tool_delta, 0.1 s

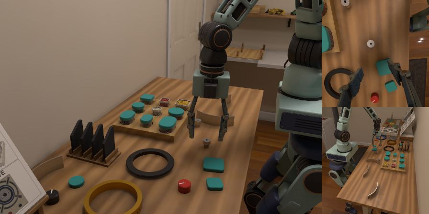R 137 403 723, -1 100 0, 98 0 -19, 72. Base. Camera 496, 0 41 91, 100 0 0

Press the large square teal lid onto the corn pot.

R471523510499500498500 B500500500
